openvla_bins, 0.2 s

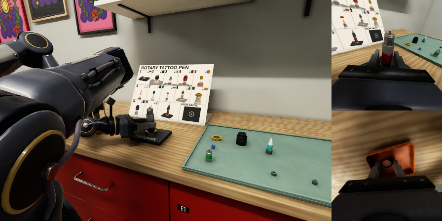R -321 64 757, 3 96 28, 82 14 -55, 39. L -58 47 646, 92 -5 39, 39 25 -89, 42. Base. Camera 288, -3 -96 -29

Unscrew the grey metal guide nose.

128 119 126 128 128 128 93 128 128 128 128 128 128 97 128 128 128
